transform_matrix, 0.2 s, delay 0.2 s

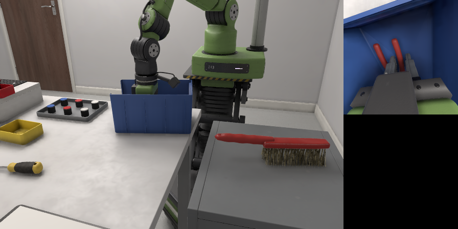R 454 -171 17, 0 0 -100, -99 -13 0, 25. Camera 1198 106 380, -88 -24 -40, -26 97 -1
matrix: 0.126 -0.992 0.000 0.454 -0.992 -0.126 -0.001 -0.171 0.001 0.000 -1.000 0.017; gripper: 0.025

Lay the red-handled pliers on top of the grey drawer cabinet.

matrix: 0.126 -0.992 0.001 0.454 -0.992 -0.126 -0.001 -0.172 0.001 -0.001 -1.000 0.021; gripper: 0.000
